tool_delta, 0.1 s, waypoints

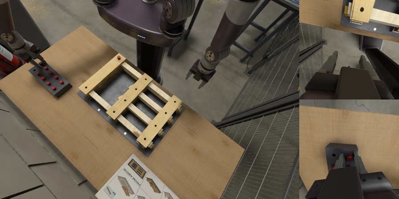R -579 707 473, 0 100 0, 42 0 91, 31. L 275 612 339, 0 100 0, -77 0 63, 69. Base. Camera 768, 7 93 35, 100 -7 0

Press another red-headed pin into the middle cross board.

R499501500500500500469 L500500500500500500500 B500499500
